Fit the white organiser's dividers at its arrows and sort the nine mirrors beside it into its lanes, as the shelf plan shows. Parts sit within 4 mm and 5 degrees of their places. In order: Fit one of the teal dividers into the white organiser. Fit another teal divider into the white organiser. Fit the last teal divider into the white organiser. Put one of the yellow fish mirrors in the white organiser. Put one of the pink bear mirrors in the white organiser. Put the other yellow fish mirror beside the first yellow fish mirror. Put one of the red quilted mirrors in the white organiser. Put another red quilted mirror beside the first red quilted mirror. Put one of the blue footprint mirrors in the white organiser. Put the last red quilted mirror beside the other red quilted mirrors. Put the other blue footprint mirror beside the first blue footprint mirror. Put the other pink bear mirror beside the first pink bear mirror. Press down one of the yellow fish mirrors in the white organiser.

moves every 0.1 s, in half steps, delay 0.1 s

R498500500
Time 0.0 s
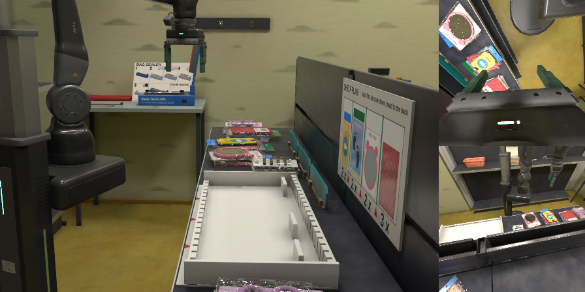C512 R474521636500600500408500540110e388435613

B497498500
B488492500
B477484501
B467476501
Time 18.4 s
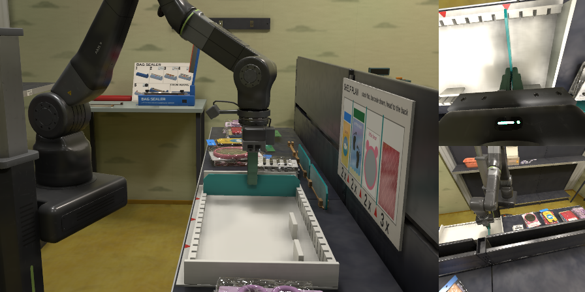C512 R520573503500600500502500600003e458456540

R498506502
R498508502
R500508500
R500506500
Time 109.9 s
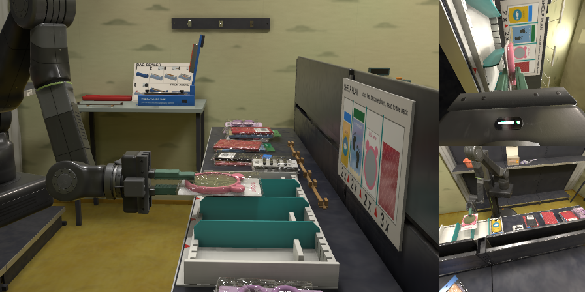C512 R490562465600501499501400499014e412480499

R499510454
R498512466500502500500
R497512478
R497506486
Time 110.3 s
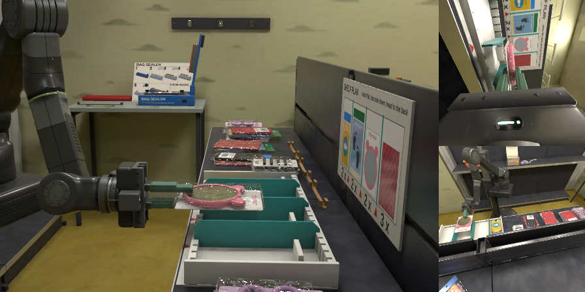C512 R491565456600500498500400500014e411484494

R498502494
hold
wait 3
R500498504
R500498506
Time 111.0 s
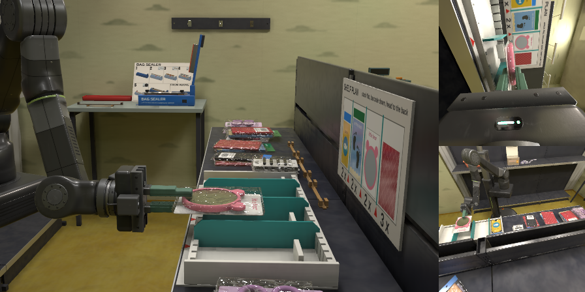C512 R490566455600500498500400500014e411485493

R500498506
hold
hold
R500504504500500502500
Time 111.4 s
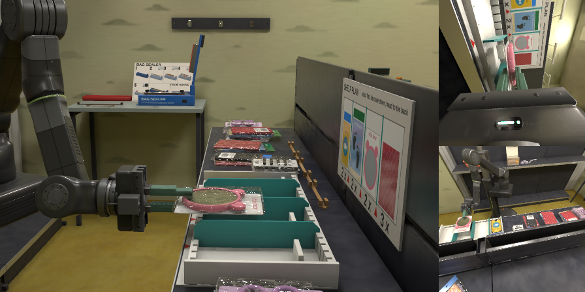C512 R491566456600500498500400500014e411485493

R500510504500500504500
R500518504500500506500
R500522504499500508500
R502524504499500510500
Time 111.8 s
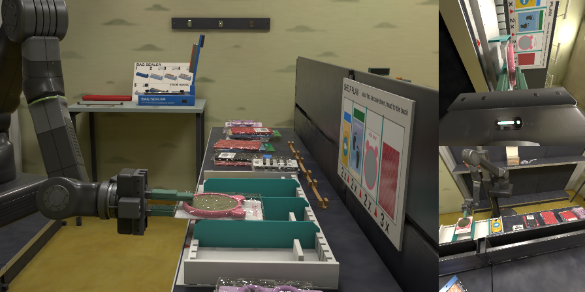C512 R491570456600505498505400500014e412486493

R502524504499498510500
R502518504501498508500
R500512504502500506500
hold
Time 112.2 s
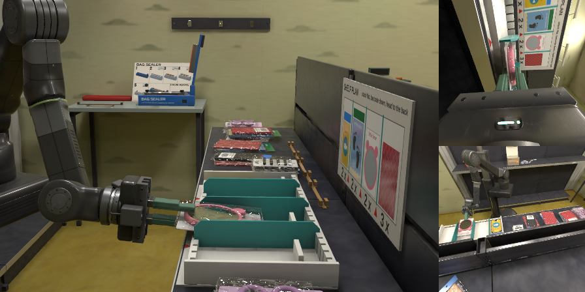C512 R491574456599511499511401499014e412486493

hold
hold
R498500502
hold
R500502502
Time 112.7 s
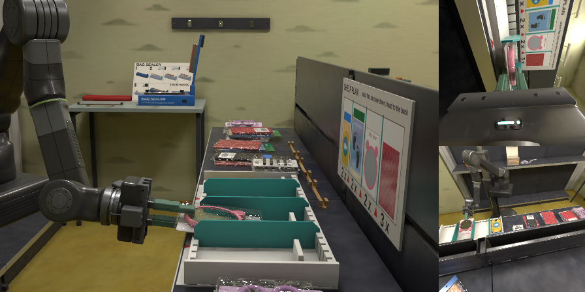C512 R491575456599512499512401499014e412486493

R500502502
R498502502
R498502502
R498504504
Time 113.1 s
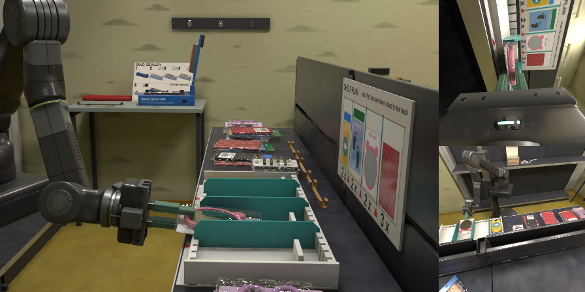C512 R491576456599512498512401499014e412487492

R498504504
R500504502
R500504502
R498498502
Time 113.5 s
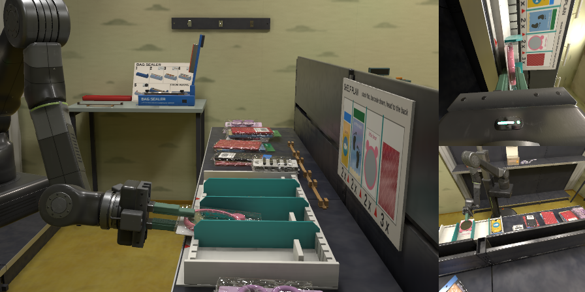C512 R491576456599511499511401500014e413488492

hold
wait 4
R500498504500500500515
R500498504500500500507
hold
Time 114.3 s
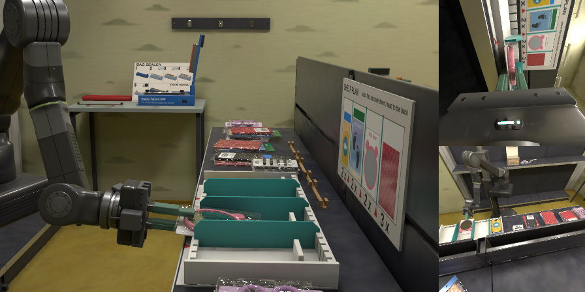C512 R491576456599512499512401499014e413488492

hold
hold
hold
hold
